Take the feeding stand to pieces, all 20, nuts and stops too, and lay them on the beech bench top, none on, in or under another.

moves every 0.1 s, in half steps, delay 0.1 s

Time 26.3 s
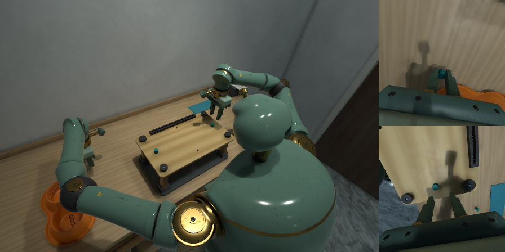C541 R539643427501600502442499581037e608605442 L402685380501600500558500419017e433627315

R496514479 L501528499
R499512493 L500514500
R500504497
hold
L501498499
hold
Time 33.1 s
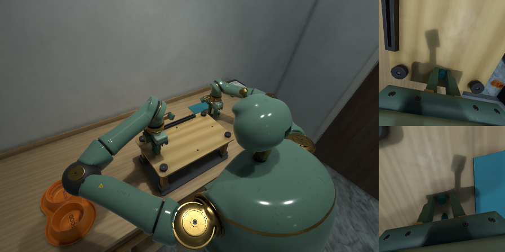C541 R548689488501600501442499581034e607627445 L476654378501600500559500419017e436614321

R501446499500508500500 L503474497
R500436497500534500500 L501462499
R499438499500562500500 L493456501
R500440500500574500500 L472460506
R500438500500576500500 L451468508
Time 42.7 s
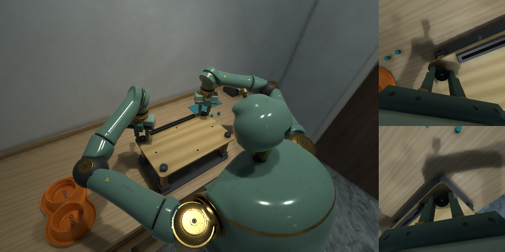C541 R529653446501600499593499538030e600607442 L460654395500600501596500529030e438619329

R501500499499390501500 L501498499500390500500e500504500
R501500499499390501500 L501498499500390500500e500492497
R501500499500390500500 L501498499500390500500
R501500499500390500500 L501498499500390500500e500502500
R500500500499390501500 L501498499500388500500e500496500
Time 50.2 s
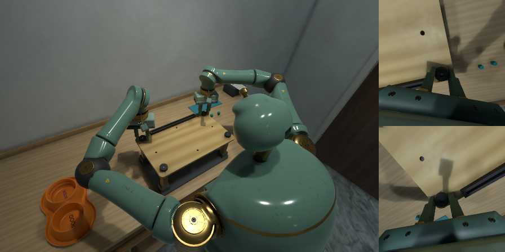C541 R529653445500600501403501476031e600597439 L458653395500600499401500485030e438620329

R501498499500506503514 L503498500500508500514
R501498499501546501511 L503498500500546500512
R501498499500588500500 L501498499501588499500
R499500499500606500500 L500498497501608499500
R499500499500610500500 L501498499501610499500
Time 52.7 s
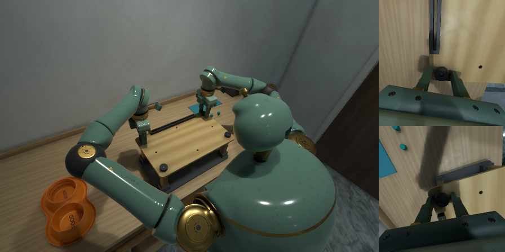C541 R529653445499600499533500406042e599614443 L459653394501600500524500403042e441599325

R500498500500610500500 L500498500500610500500
R500500500499602499500 L500498500500604500500
R501500499500564500500 L501498499500564500500
R501498499500516500460 L500500497500514500460
R501498499500456500460 L501500499500456500460
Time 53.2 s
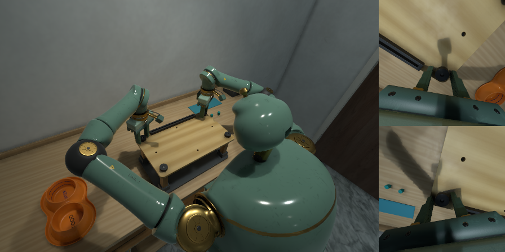C541 R529653445499600500455500411041e598619444 L459653394501600500447500415042e442598325

R500498497500410500470 L500500500500412500467
R500498497500392500500 L500498500500392500500
R501498499500390500500 L501498499500390500500
R501498499500390500500 L501498499500390500500e494518500
R501498499500390500500 L501498499500390500500
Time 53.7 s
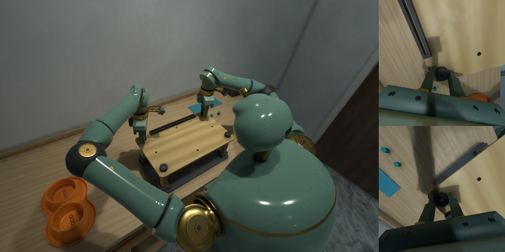C541 R529653445499600499538500408030e599614443 L459653394500600500529500404030e441600325

R500498500500390500500 L501498499500390500500
R500498500500390500500 L501498499500390500500
R501498499500390500500 L501498499500388500500
R501498499500390500500 L501498499499390499500
R501498499500390500500 L501498499500390500500
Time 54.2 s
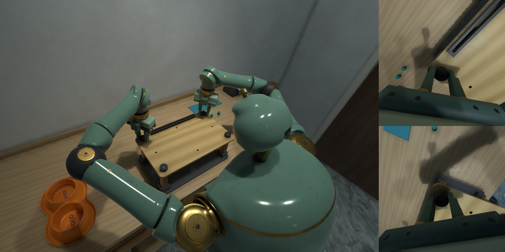C541 R529653446500600499599500486030e600608442 L460653395500600501597500478030e440604326

R501498499500390500500 L501498499500390500500
R500498500500390500500 L501498499501390499500
R500498500500390500500 L501498499500390500500
R500498500500390500500 L501498499500390500500
R501498499500390500500 L501498499501390499500
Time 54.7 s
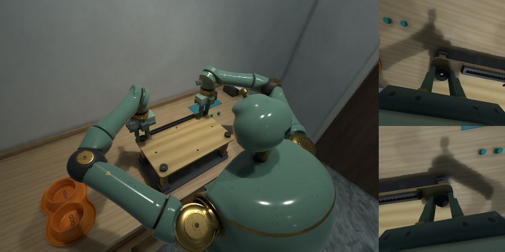C541 R529653446502600499561500579030e600604441 L460653395499600500568500573030e439607326

R501498499500390500500 L501498499501390499500
R501498499499390501500 L501498499499390499500
R501498499499390501500 L503498500499390499500
R501498499501390501500 L503498500500390500500
R501498499500390500500 L501498499500390500500
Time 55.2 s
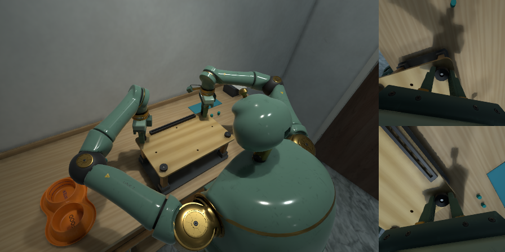C541 R528653445501600500463500593030e601601440 L459653396499600499471500596030e439612327

R500498500500390500500 L501498499500390500500
R500498500500390500500 L501498499500390500500
R501498499500390500500 L501498499500390500500
R501498499500390500500 L501498499500390500500e502526510
R501498499500396500500 L501498499500398500500
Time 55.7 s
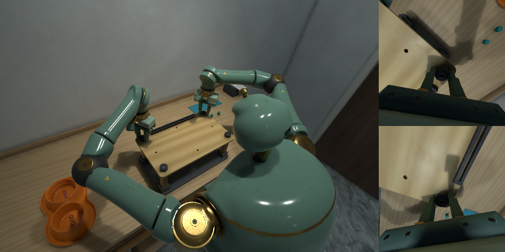C541 R528653445500600501401500515030e601598439 L458653395500600499403500523030e438618329

R500498500500436500500 L501498499500436500500
R500498500500478500500 L501498499500478500500
hold
hold
R501498499500546500514 L501498499500546500515
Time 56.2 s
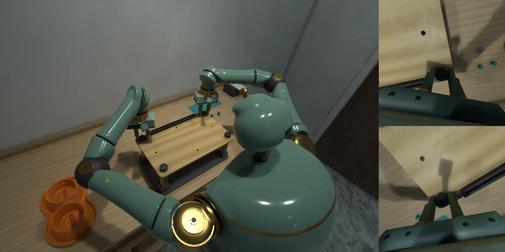C541 R529652445500600501403500476030e601597439 L458653395500600499401500485030e438620329

R501498499500592500512 L500498500500592500512
R501498499500610500500 L500498500500608500500
R500500500501612501500 L501498499500612500500
R500500500501610501500 L501500499500610500500
R501498499500608500500 L501500499500610500500
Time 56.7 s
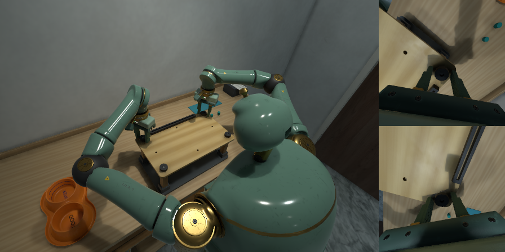C541 R528653445501600501419500558042e601599440 L459653396500600499424500566042e438614328

R501498499500610500500 L500498500501610499500
R500500497500610500500 L500498500501610499500
R500500497500610500500 L500498497500610500500
R501500499500610500500 L500498497501610501500
R501498499500610500500e497518506 L501498499501610501500
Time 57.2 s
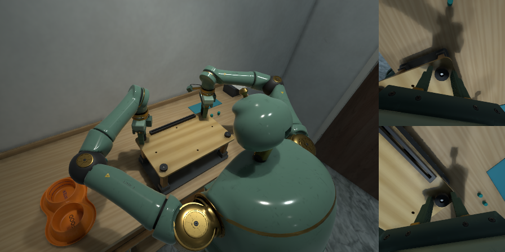C541 R528653446501600500509500600042e601602441 L459653396500600500519500598042e439609326

R501498499500610500500 L500498500500608500500
R500500500500610500500 L500498500500608500500
R500498500501610499500 L501498499501610499500
R501498499501610499500 L501498499501610499500
R501498499500608500500 L501498499500610500500
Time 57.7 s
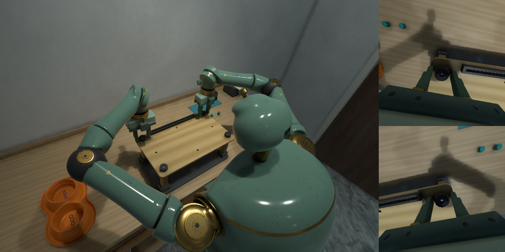C541 R529652446501600499591500542042e600606442 L460653395500600501594500534042e440604325

R501500499500610500500 L501498499500610500500
R501500499500610500500 L501498499500610500500
R500498497500610500500 L500498500501610501500
R501500499500610500500 L500498500501610499500
R500500500500610500500 L501500499500610500500
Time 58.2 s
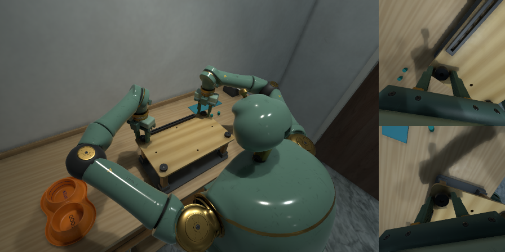C541 R529652445499600499582500443042e600611443 L460653394500600501576500436042e441601325

R500500500500610500500 L501500499500610500500
R501498499500610500500 L501498499500610500500
R501498499500610500500 L501498499500610500500
R501498499499608499500 L500498500500610500500
R501500499499602499500e490526502 L500498500500602500500
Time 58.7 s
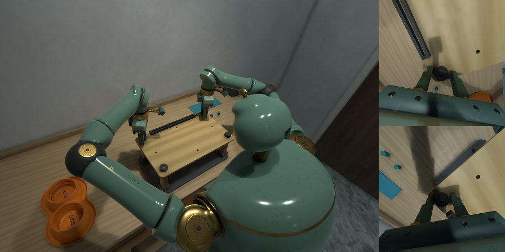C541 R529652445499600500492500400042e599616444 L459653394501600500482500402042e442598325

R501500499500564500500 L501498499500562500500
R499500499500516500460 L501500499500514500460
R500498500500456500460 L501500499500458500460
R501498499500410500460 L500498500500412500463
R501498499501392501490 L500498500500392500500
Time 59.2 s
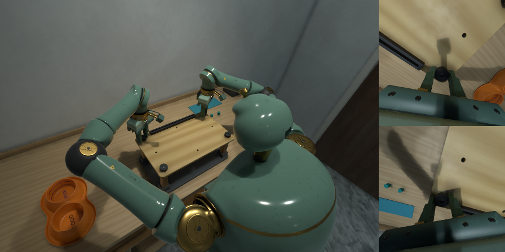C541 R529652445499600499477499403031e599616444 L459653394501600500468500405031e442598325

R501498499501390501490 L501498499500390500500
R500498500500390500490 L500498497500390500500
R500498500500390500500 L501498499500390500500
R500498500501390501500 L501498499500388500500
R501498499501390501500 L501498499500390500500
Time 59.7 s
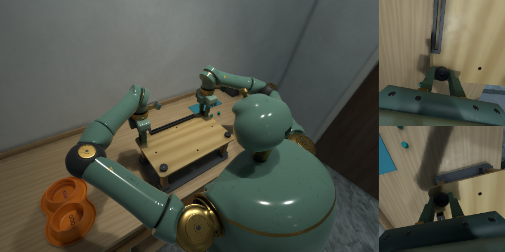C541 R529652445500600498572499431030e600611443 L460653394501600500566500425031e441601325

R500498500501390501500 L501498499500390500500
R500498500500390500500 L501498499500390500500e494518500
R500498500500390500500 L501498499499390499500
R500498500500390503500 L501498499499390499500
R500498500500388503500 L501498499500390500500
